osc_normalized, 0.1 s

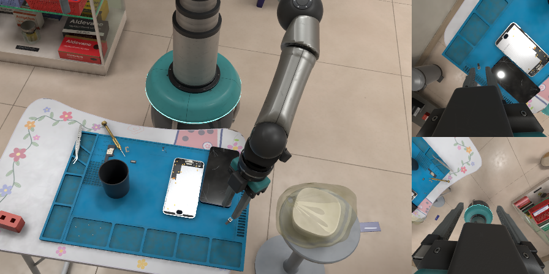R 431 14 926, 0 0 -100, 0 -100 0, 80. L 350 600 707, 25 0 -97, -1 -100 0, 24. Camera 695 875 1589, -38 -43 -82, -80 60 6

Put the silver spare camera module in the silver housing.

[0.000, 0.000, 0.000, 0.000, 0.000, 0.000, -1.00, 0.002, 0.006, -0.054, 0.000, 0.000, 0.000, 0.40]
